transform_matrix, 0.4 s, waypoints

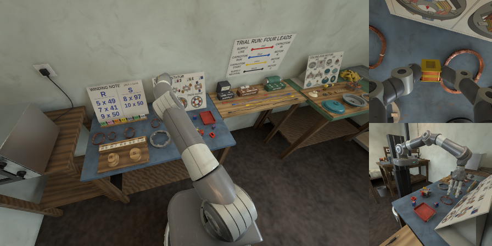R 793 104 87, 1 -4 -100, 25 -97 4, 23, tips 0 -24 175, 30 99 175, 0 23 177, -30 99 175. Base. Camera 16 141 870, 63 -13 -77, -20 -98 0
matrix: 0.968 0.251 0.008 0.793 0.252 -0.967 -0.036 0.104 -0.001 0.037 -0.999 0.087; gripper: 0.023; thumb: 0.000 -0.024 0.175; index: 0.030 0.099 0.175; middle: 0.000 0.023 0.177; ring: -0.030 0.099 0.175
base: 0.000 0.000 0.000

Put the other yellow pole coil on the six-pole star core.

matrix: 0.983 0.186 0.006 0.780 0.186 -0.982 -0.037 0.086 -0.001 0.038 -0.999 0.088; gripper: 0.009; thumb: 0.000 -0.002 0.166; index: 0.030 0.094 0.177; middle: 0.000 -0.010 0.162; ring: -0.030 0.094 0.177
